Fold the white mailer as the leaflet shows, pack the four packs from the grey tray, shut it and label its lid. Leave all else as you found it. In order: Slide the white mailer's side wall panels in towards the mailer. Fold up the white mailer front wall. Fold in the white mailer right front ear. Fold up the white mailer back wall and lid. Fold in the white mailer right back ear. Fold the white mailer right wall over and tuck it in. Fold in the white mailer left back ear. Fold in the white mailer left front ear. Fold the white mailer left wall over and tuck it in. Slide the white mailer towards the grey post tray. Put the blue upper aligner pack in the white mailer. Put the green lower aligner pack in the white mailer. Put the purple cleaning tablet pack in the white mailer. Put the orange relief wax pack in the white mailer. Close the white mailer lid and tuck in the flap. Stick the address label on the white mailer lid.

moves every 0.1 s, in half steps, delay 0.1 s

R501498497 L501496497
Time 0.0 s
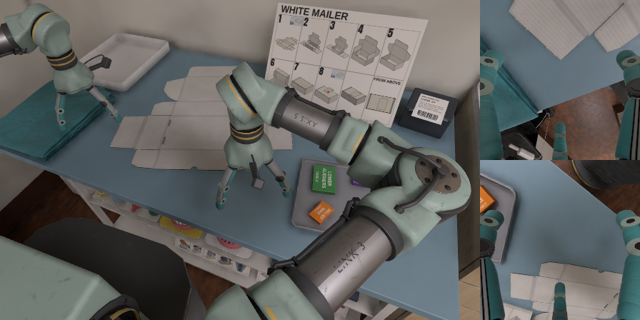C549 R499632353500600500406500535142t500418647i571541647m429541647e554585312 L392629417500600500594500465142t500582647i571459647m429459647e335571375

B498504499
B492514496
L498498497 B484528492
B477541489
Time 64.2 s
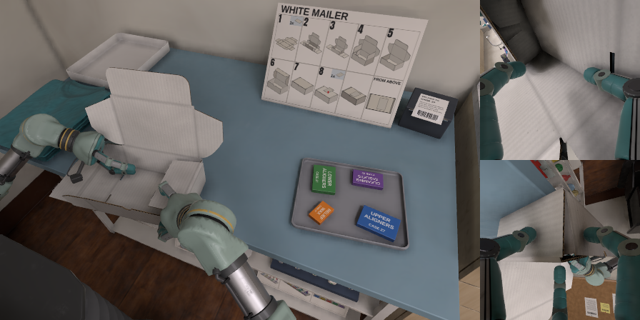C549 R454645348454566559412462473066t500458647i536521646m465520646e514636259 L420651390589545490454589493086t500542645i548472646m452472647e320651352

Rt500503500
Rt500503500i498498501
Ri498498500
Rt500503499
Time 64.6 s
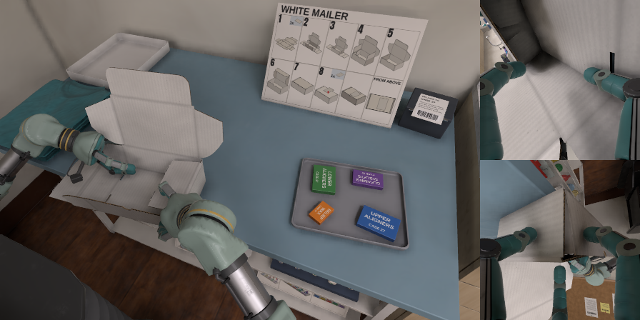C549 R454645348454566559412462473065t500459647i536520647m465520646e514636259 L420651390589545490454589493086t500542645i548472646m452472647e320651352

Ri498498499
Rt500503499
Ri498498499
hold
Ri497498499
Rt500503500 Lm500501500
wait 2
Rt500503500
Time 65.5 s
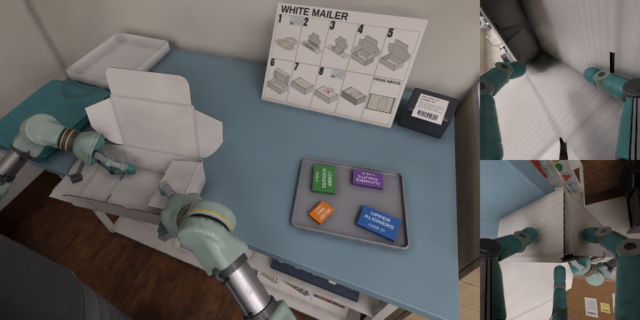C549 R454645348454566559412462473065t500460647i535520646m465520646e514636259 L420651390589545490454589493086t500542645i548472646m452472647e320651352

hold
hold
Rt500503499
hold
Lm500499500
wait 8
Ri497499500
Rt500502499
hold
Rt500502500 Lm499500500
hold
Ri498498500
hold
Rt500501500
Lm500501500
hold
hold
Lm501500500
Ri497499499
hold
hold
hold
hold
hold
hold
Lm500499500
Rt500501500
hold
Ri498499500
hold
hold
hold
hold
hold
Ri498498499
Lm500501500
hold
hold
hold
Ri498499500
hold
hold
Lm500500499
hold
Lm500499500
hold
hold
hold
hold
hold
Rt500500499
hold
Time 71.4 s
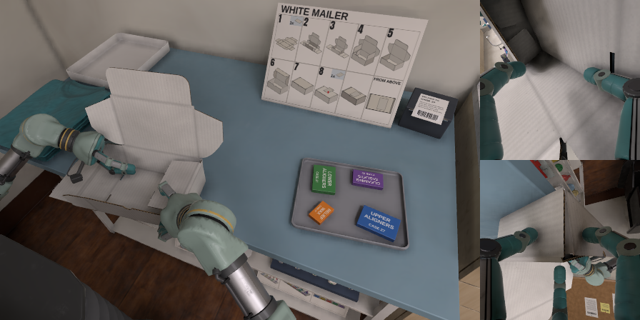C549 R454645348454566559412462473064t500460647i535520646m465520646e514636259 L420651390589545490454589493086t500542645i548472646m452472646e320651352

hold
Rt500501500i498500500
Lm500501500
hold
Rt500502501
hold
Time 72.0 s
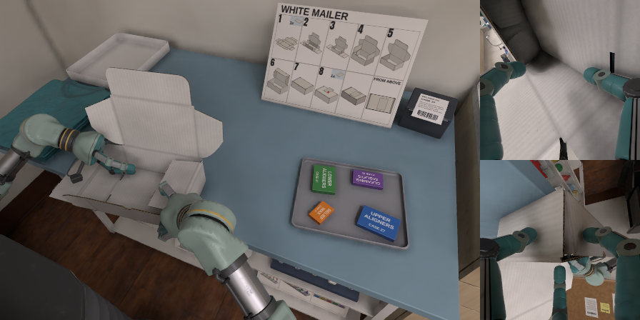C549 R454645348454566559412462473065t500459646i535520647m465520646e514636259 L420651390589545490454589493086t500542645i548472646m452472646e320651352

Ri498499500
Lm500500501
hold
hold
hold
Rt500502499
hold
Lm500500499
Rt500501500
hold
Lm500499500
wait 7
Ri498498499 Lm500501500
hold
hold
Rt500502500
Ri498499500
Lm501500500
hold
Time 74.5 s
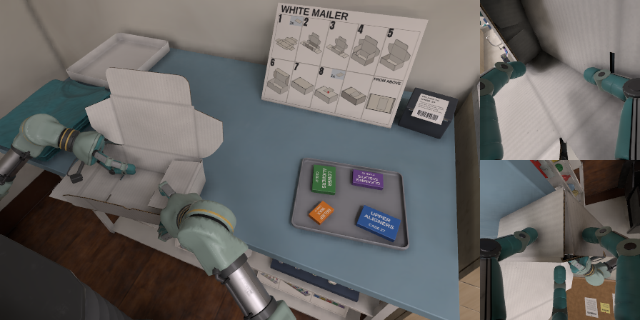C549 R454645348454566559412462473064t500460646i535520647m465520646e514636259 L420651390589545490454589493086t500542645i548472646m452472647e320651352

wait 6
Rt500502499
hold
hold
hold
R499500498485498488500t500501500m501500500
R499500496467496476500t500500501i499500500m508495500
R499502498454494463500t500502500i497498500m503498500
R498504504449494459500t500506499i493496499m506497499
R496506508448498457500m503499499 Lm500499500
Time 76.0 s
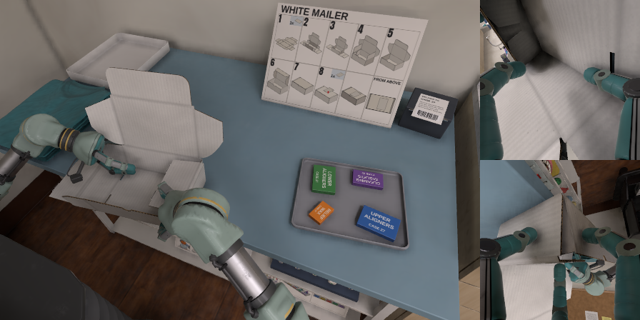C549 R454646347461579547408468477060t500460647i533519647m469517646e517626272 L420651390589545490454589493086t500542645i548472646m452472647e320651352

R494508509448502457500t500507499i493495498m506497498
R494510509448506457500m506497499
R494514509446508459500i495496499m505498500 Lm499500500
R494512509449514462500t500505499i494496499m505497499
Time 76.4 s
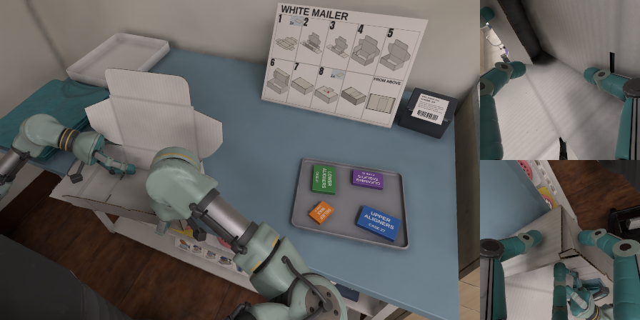C549 R454648347477593527403481483050t500466646i528517645m472516645e516616287 L420651390589545490454589493086t500542645i548472646m452472647e320651352

R496514508453518464500
R501516504466518474500
R506520498477518484500m503496500e481480534
R513522491487518492500m502496501
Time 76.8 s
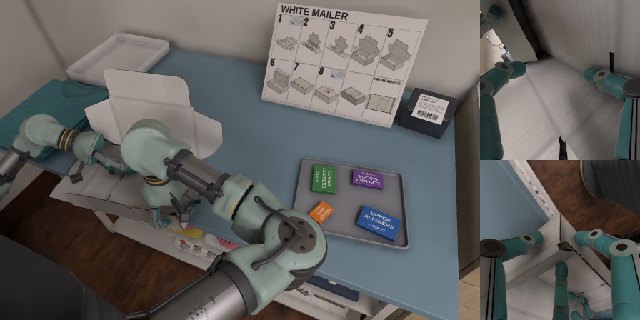C549 R454648348496600505400496493046t500467646i526514645m474518643e511602303 L420651390589545490454589493086t500542645i548472646m452472647e320651352

R518526488491518497500
R522528486491518497500t500502500 Lm499501500
R522530486491518497500t500503500i496498499m505491502
R520530487i495497499m506488501
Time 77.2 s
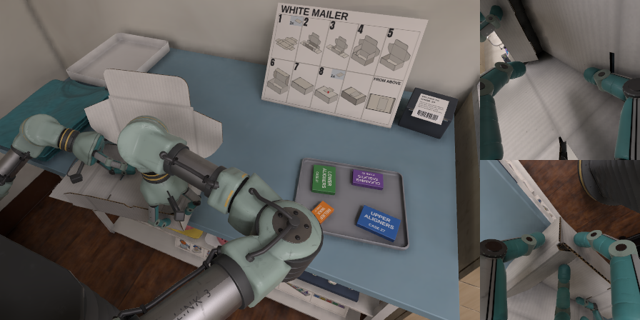C549 R455648347498600502400498502047t500470645i525514645m473524643e511600304 L420651390589545490455589493086t500542645i548472646m452472647e320651352

Rt500504499i494496498m508485500
R501500502500498500500t500504499i493496498m510483500 L503500501500500500500m500499500
Rt500504499i493496497m512481499
Rt500504499i492495497m513480498 Lm501499500
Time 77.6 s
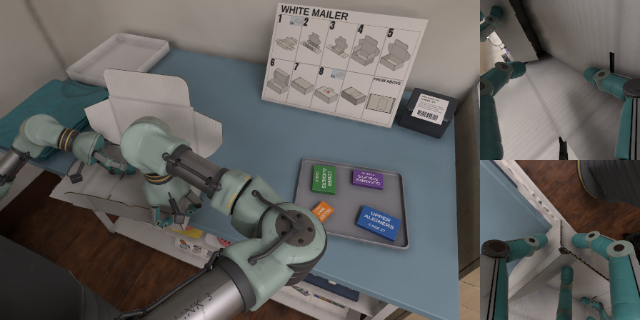C549 R456648347498600503400498507044t500475644i522513645m472528643e512600303 L420651390589545490455589493087t500543645i548472646m451473647e320651352

Rt500504499i491496497m513481497
Rt500505498m513482496
Rt500506498i490496496 Lt500519499i494503500m506504500
R508510497496502498500 L496528498t500515500i492505500m508505500
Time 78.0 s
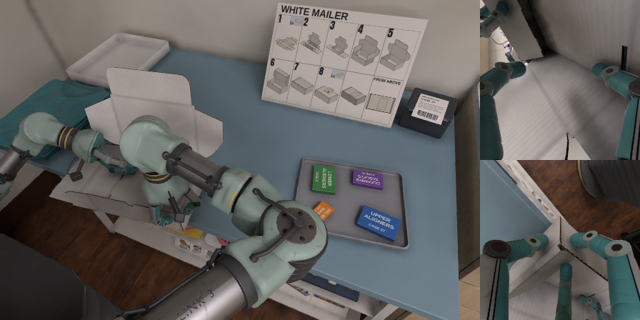C549 R455647347497600503400497505040t500475645i521511645m475525646e511599303 L421648390590542490457590493093t500553646i548472646m452472647e320651352

R516524495492508496500m514482495 L495546496497500509500t500512500i497502500m503502500
R522534490490510492500i490497496 L495558496t500512500i506497500m494497500
R522534490490510492500 L498554497496498508500t500514500i510494500m490494500
Ri490496496m514480495 L501544497t500522501m491495500
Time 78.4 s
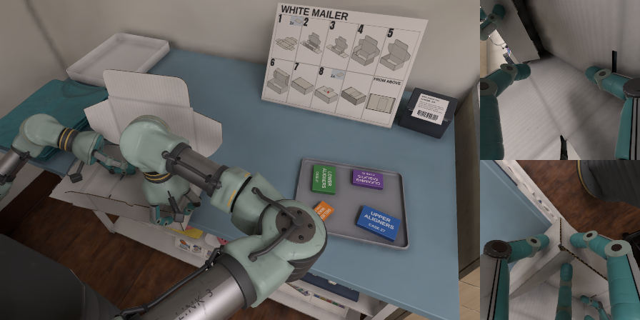C549 R455648347498600502400498507040t500476644i521511645m475526645e512599303 L420651390589544490455589493080t500541646i544475647m456474647e320651351

Lt500528500m493496500
R517532493 Lt500534499
Lt500540498m497498499
Lt500544496
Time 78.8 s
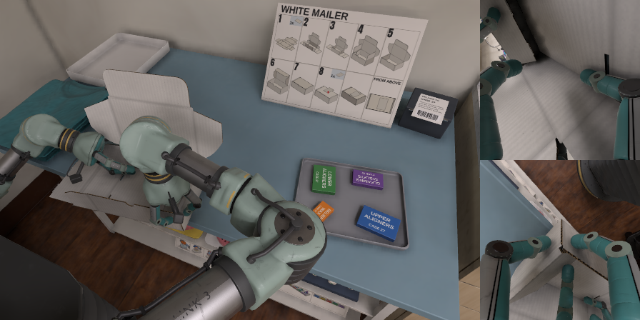C549 R456648347499600502400499509040t500479644i520512645m474529645e512599303 L419652390588547490453588492090t500537646i552470647m446469647e320650352

Lt500549495
Lt500553493m501500500
Lt500556491m502501500
hold
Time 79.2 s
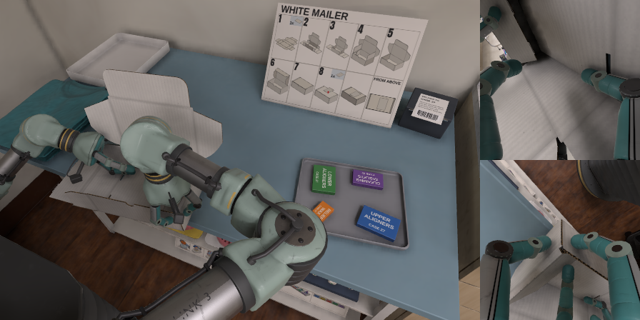C549 R456648347499600502400498509040t500479643i520512645m474529645e512599303 L419651390588546490454588492093t500539646i552470647m445468646e320650352

Lm502501500
L501542497497500502500
Lm502501501
Lt500554491
Lt500555491m501501501
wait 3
Lt500555490
Lt500556490
Lm500500499
hold
hold
Lt500556490m499499500
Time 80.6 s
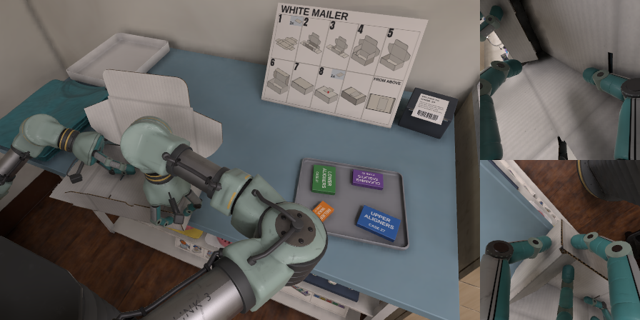C549 R456648347498600503400498509040t500479643i520513645m474530645e512599303 L419651390589545490454589492092t500541646i552470647m447470646e320651352

Lt500557489
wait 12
Lm501499500
hold
hold
hold
hold
Lm500501500
hold
hold
hold
hold
Lm500500501
hold
hold
hold
hold
hold
R513526494 Lm500500499
R511522495 L501540497
R507516496 L501524497
R505512497 L498506497
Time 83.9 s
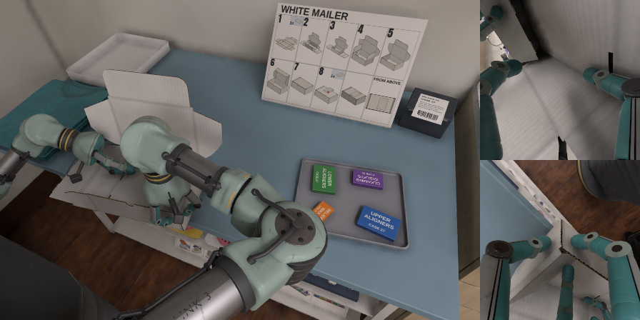C549 R456648347499600502400499510040t500479643i520512645m474529645e512599303 L419651390589545490454589492092t500541646i552470647m447470647e320651352

L494490494
R507512496 L488480493498502504500t500531498i496502500
L481488493502506506500t500513500
L480498494503508508500t500501500i492504500
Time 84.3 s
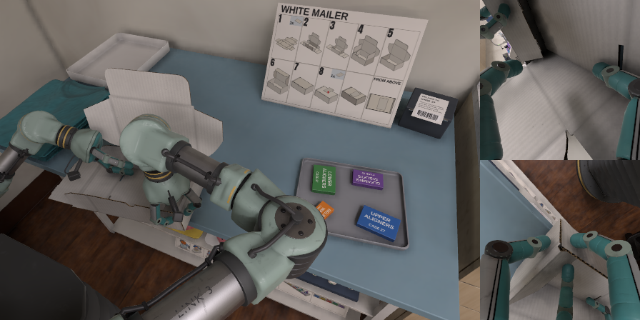C549 R456648347499600501400499510040t500477644i521510645m476528645e511598304 L419648389589545489454589491100t500555647i550471647m447470646e320650353

Rm512480496 L481508496504510507500t500493500i489506500
Rt500506498i490499497 L483512497506510506500t500492500
L485514495505510504500t500493500i496503500
L489516495505510504500t500502500i496503500m506503500
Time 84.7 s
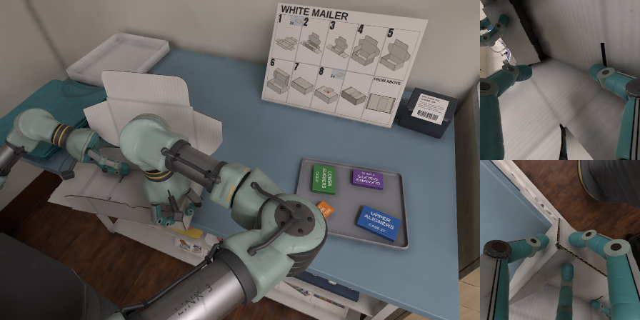C549 R456648347500600500400500510040t500476645i522509645m476527645e511597304 L416649389587548485451587496087t500547647i540477647m447469646e316648354

L493522497t500498500i491505499m513508500
L496530498t500494499i486508497m519511499
L497538499t500491499i486508497m519511498
L499540498t500505501i507496501m502501500
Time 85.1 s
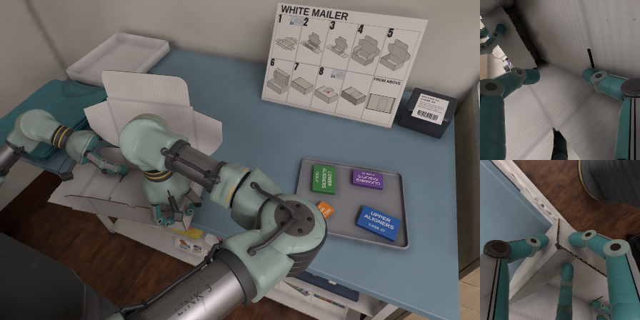C549 R456648347500600500400500510040t500475645i522509645m476526645e511597304 L414652388586549483450587499060t500537645i530483645m462478646e315647354

L502536496506500498500t500511502
L503534493513502494500t500515502
L502532492519502490500t500517502
L502530492523502487500t500520501
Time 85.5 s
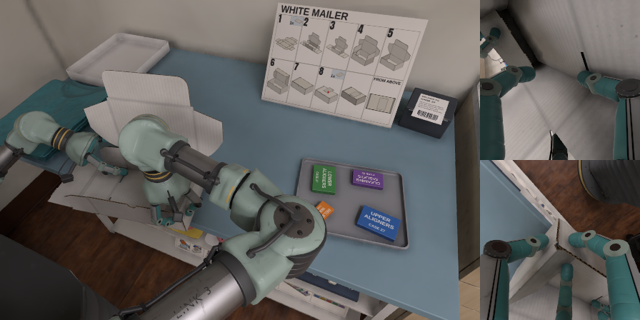C549 R456648347501600501400500510039t500475645i521509645m476526645e511597304 L414653388585551486449586504065t500533645i538478646m462478646e314647353

L502530492522502486500t500523501
Rt500508497m512480496 L501532494518502488500t500525501
L502532496513502487500t500527501
Lt500529500
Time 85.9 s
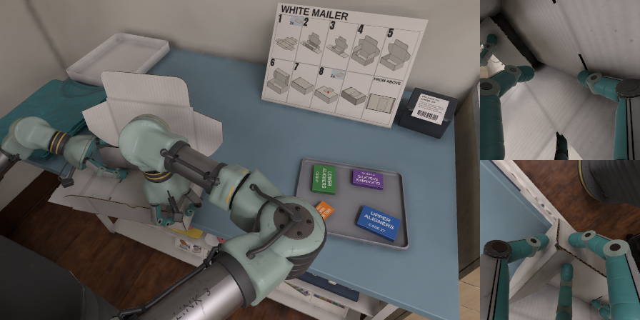C549 R456648347500600501400500510039t500476645i521509645m475527645e511597304 L414653387586551492450586513067t500534645i539478646m459479646e313648352

Lt500532500m503498500
Lt500534500
Lt500535499m504498500
Lt500537499m505497500
Lt500539498m506497500
Lt500541498
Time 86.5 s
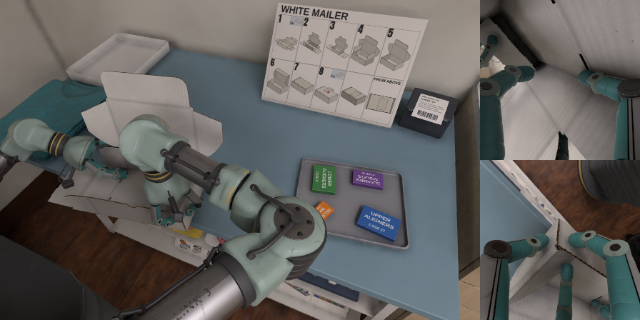C549 R456648347500600501400500509039t500476645i521509645m475527646e511597304 L414653387586550493451586515068t500535645i539478646m458479647e312649351

R503512498498500501500t500509496i489498496m515478494 Lt500541498m507496500
R504506492515494509500t500513494i484495493m520475491 Lt500542498
R505500489536486519500t500514494e536568424 Lm508496500
R507496488556482530500i484495493m520475490 Lt500543497m508495499
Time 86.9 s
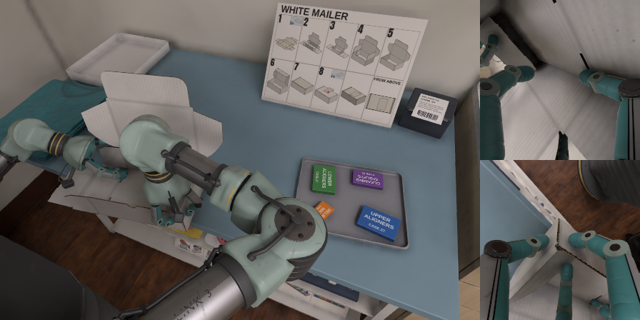C549 R456648347499600502400499509038t500476644i520509645m476526646e512598303 L414652387587549492452586514068t500536645i539478646m459479647e312649351

R508496490565484537500t500510496i489496495m515487494
R509496492567486540500t500503499i497498499m500498500 L502534499506504491500t500544497m509495499
R507498496565488537500t500501500i502499500m493506502 L501534497512504490500
R506498501548488526500t500498500i503500500m491508502 L499534496519504490500m509494499
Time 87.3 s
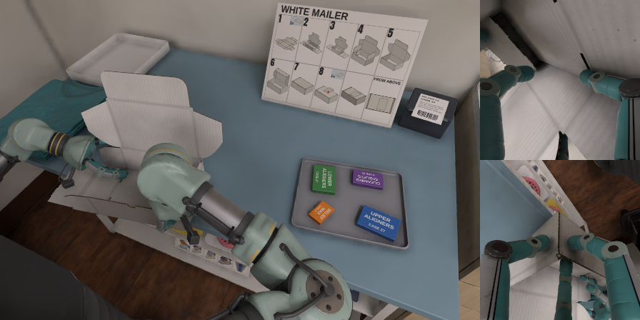C549 R457647345481593531402481497027t500477644i517509644m486518643e518614285 L414652387587549492452586514069t500536645i539478646m459479647e312649350

R503500508528488513500t500500501i501499500m495505501 L498534494524502489500m505497499
R499502513504486499500t500499500i501500500m497502500 L498534494526502488500t500544497m504499499
R495508518485488488500t500496500i504501500m495503500 L498534497524502489500
R492512520466490477500t500495499i504502500m494503500 Lm504499499
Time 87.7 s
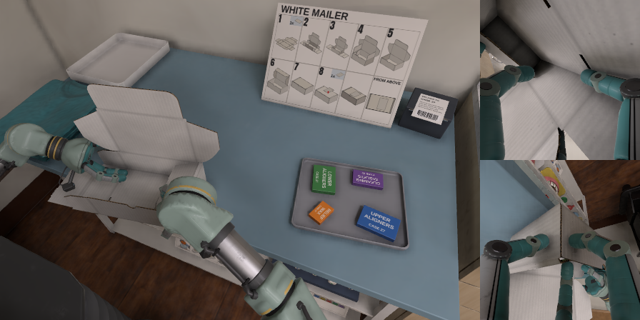C549 R457647346469583546405472486037t500476645i520510645m478525645e519623271 L414652385588547497455586525068t500538645i539478646m463475646e311651348

R488518522455494468500t500496500i504502501 Lm506499499
R487520520446498461500t500494501i508506501m494499501
R489522519444500458500t500497502i500503501m496489501
R497524509446500459500t500506499i488495497m507485498 Lm509498499
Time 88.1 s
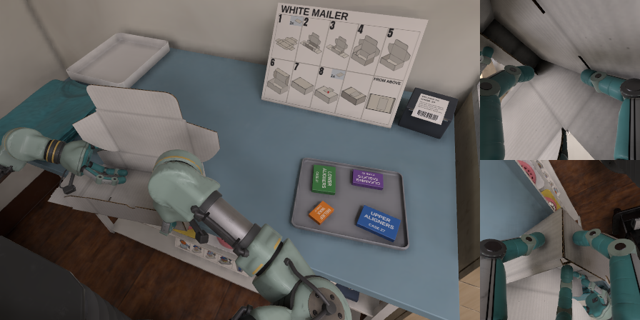C549 R456649348479594528403482486051t500469645i527513645m472528645e517615286 L414652385589546500456585530070t500538645i539478646m459477647e310652346

R504522499451500462500t500515496i477488492m518485494e459436594
R512518490466500474500t500517494i477486490m521491493
R515514486t500517494i482486490m516497495 Lm510499499
R516512485t500516495i486485492m509499499
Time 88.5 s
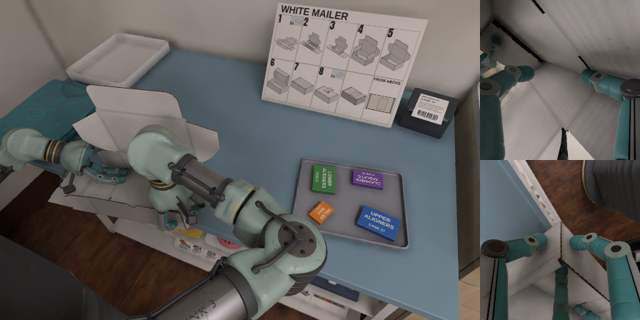C549 R457653346499600500401499489025t500476644i515510643m485514641e511604303 L414652385589546501456585530070t500538645i539478646m459477647e310652346

R513508484t500513496 Lm511499499
R511506488t500511496i490489494m504497499 Lm512499499
Rt500509497i490491495m507495497
Ri491492496m509494496 Lm513499499
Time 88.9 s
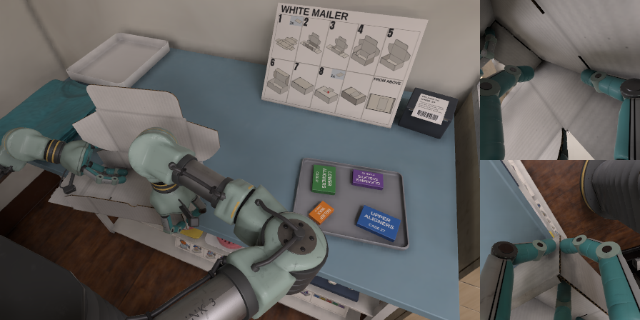C549 R459654344501600499401501489012t500487641i510502640m489515642e512604301 L414652385589546501456585530070t500538645i539478646m459477647e310652346

R503502501i491492495m511494495
Rt500506498i489493494m511495496
Rt500507498i488493493 Lm514499498
hold
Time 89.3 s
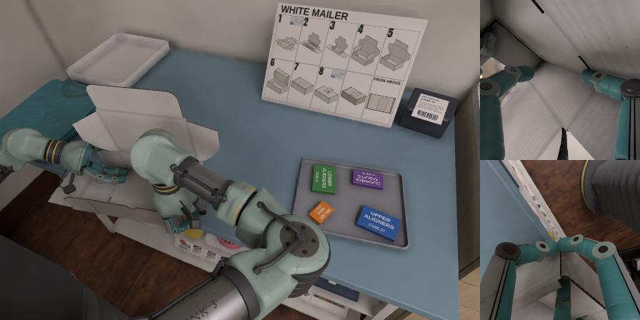C549 R459654344501600499401501489008t500489641i509499641m491513642e512604301 L414652385589546501456585530070t500538645i539478646m459478647e310652346

Ri487493492
hold
Rm509497495 Lm515499497
hold
